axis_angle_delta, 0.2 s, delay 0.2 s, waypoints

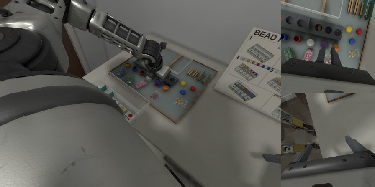R 351 -111 943, -4 50 -87, 100 8 0, 110. L 443 341 881, 42 5 -91, 13 -99 0, 18. Base. Head 50 53. Camera 88 57 1343, 39 46 -80, 77 -64 0

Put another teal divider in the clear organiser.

right position: 0.0 0.1 0.0; rotation: 0.37 0.53 -0.76 0.9
left position: 9.5 -4.0 0.2; rotation: 0.17 0.99 -0.01 0.8
base: 0.0 0.0 0.0
